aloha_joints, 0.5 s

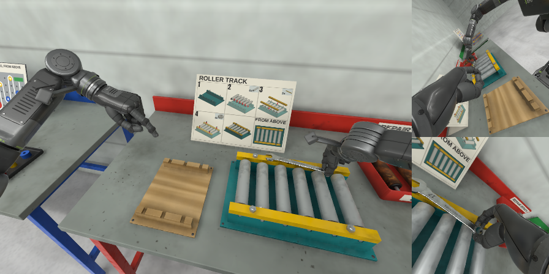R joints 107 43 -121 91 61 -56 72, 594 -279 100, -2 -8 -100, 98 -20 0, 17, tips 16 30 124, 24 62 125, 7 63 125, -10 43 56, -22 42 50. L joints 72 55 -43 78 121 -96 -62, 474 289 254, 0 -26 -97, 0 97 -26, 0, tips 32 -78 95, 28 -109 121, 5 -40 64, -10 -38 59, -22 -37 55. Torso joints 279. Base. Camera 105 18 573, 76 16 -63, 20 -98 -1
[1.253, 0.968, -0.748, 1.363, 2.113, -1.670, -1.082, 0.00, 0.032, -0.078, 0.095, 0.028, -0.109, 0.121, 0.005, -0.040, 0.064, -0.010, -0.038, 0.059, -0.022, -0.037, 0.055, 1.870, 0.759, -2.111, 1.591, 1.066, -0.977, 1.256, 0.18, 0.016, 0.030, 0.124, 0.024, 0.062, 0.125, 0.007, 0.063, 0.125, -0.010, 0.043, 0.056, -0.022, 0.042, 0.050, 0.279, 0.000, 0.000, 0.000]

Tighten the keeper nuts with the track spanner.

[1.259, 0.969, -0.746, 1.364, 2.115, -1.672, -1.078, 0.00, 0.032, -0.078, 0.094, 0.028, -0.109, 0.122, 0.005, -0.040, 0.064, -0.010, -0.037, 0.058, -0.021, -0.037, 0.055, 1.844, 0.713, -2.099, 1.423, 1.198, -0.800, 0.948, 0.02, 0.017, 0.056, 0.114, 0.022, 0.049, 0.121, 0.006, 0.048, 0.118, -0.010, 0.043, 0.056, -0.022, 0.042, 0.050, 0.277, 0.000, 0.000, 0.000]
